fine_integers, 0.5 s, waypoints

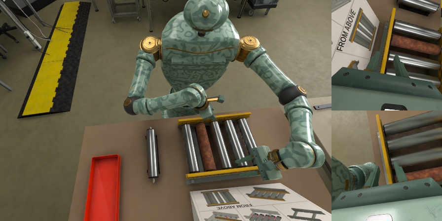R 421 67 934, -7 56 -82, 99 13 0, 40. L 673 149 938, 7 -60 -80, -99 -12 0, 40. Base. Camera 781 -136 1583, -50 -3 -87, -2 100 -2
42106,6742,93428,-17411,-19771,-5432,4000,67266,14868,93808,19758,-17447,6621,4000,0,0,0

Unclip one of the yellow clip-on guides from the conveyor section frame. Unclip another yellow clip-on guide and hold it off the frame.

41694,8667,89783,-17428,-19777,-5500,4000,67505,13162,89926,19711,-17513,6665,4000,21,-30,0
